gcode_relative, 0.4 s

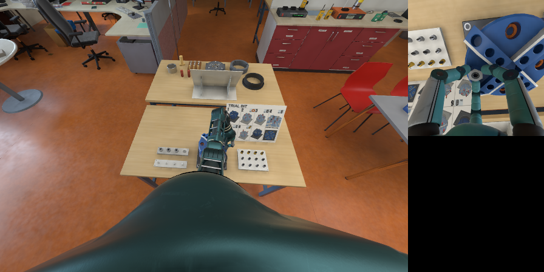R 501 -175 198, 0 0 -100, 71 71 0, 28, tips 0 -21 153, 18 10 152, -22 13 153. Camera 98 -5 962, 53 -5 -85, -9 -100 0

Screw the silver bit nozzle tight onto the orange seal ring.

G91 G1 X0.9 Y-0.1 Z5.9 A0.0 B0.0 C10.5 S33.6
M100 (thumb) 0.0 -4.6 0.0
M100 (index) 4.1 2.8 0.1
M100 (middle) -2.7 2.2 0.0
